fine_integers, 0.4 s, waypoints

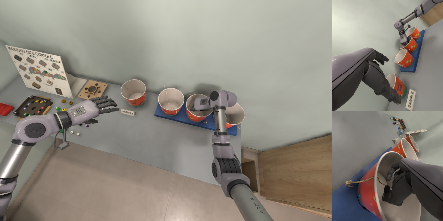R 604 -206 885, 22 -9 -97, 14 99 -6, 5, tips 15 32 108, 22 61 109, 5 44 74, -11 40 66, -27 38 60. L 469 270 1096, 42 -19 -89, -43 82 -38, 96, tips 15 12 123, 26 -105 124, 5 -106 125, -16 -106 122, -39 -101 104. Base. Head 0 62. Camera 224 0 1596, 47 0 -88, 0 -100 0
60351,-20619,88528,1883,29018,-1078,523,1548,3200,10823,2212,6060,10929,500,4385,7438,-1132,4031,6623,-2708,3783,5983,46912,26991,109609,-7393,26421,-4350,9600,1480,1233,12283,2592,-10543,12443,500,-10620,12544,-1611,-10642,12209,-3949,-10097,10378,0,0,0,15,10831

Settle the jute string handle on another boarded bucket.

60459,-20748,87465,1952,28970,-1074,550,1557,3205,10823,2272,6130,10906,500,4386,7448,-1134,4031,6632,-2739,3774,5905,46908,26963,109598,-7392,26422,-4350,9600,1501,1178,12263,2576,-10454,12461,500,-10588,12535,-1656,-10634,12214,-3929,-10150,10333,-11,1,-1,18,10832
